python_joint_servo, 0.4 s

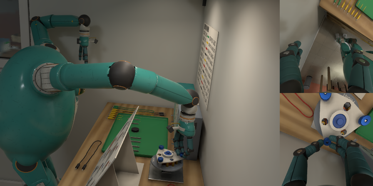R joints 103 80 -112 78 -67 67 96, 508 -461 101, 0 0 -100, -9 100 0, 12, tips 0 -15 145, 12 14 146, -12 14 146. L joints 85 122 -50 132 -56 95 -53, 253 376 298, 0 0 -100, 0 -100 0, 126, tips 0 75 145, 12 -74 147, -12 -74 147. Torso joints 471. Base. Camera -51 -1385 691, 34 89 -31, 94 -34 7
right.servo_j([1.803, 1.389, -1.952, 1.354, -1.168, 1.170, 1.674])
right.gripper.move(0.012)
right.move_thumb(0.000, -0.015, 0.145)
right.move_index(0.012, 0.014, 0.146)
right.move_middle(-0.012, 0.014, 0.146)
left.servo_j([1.477, 2.135, -0.864, 2.306, -0.975, 1.665, -0.925])
left.gripper.move(0.126)
left.move_thumb(0.000, 0.075, 0.145)
left.move_index(0.012, -0.074, 0.147)
left.move_middle(-0.012, -0.074, 0.147)
torso.move(0.471)
base.move(0.000, 0.000, 0.000)

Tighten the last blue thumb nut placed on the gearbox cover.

right.servo_j([1.861, 1.381, -2.046, 1.361, -1.123, 1.136, 2.507])
right.gripper.move(0.000)
right.move_thumb(0.000, -0.006, 0.141)
right.move_index(0.012, 0.006, 0.143)
right.move_middle(-0.012, 0.007, 0.143)
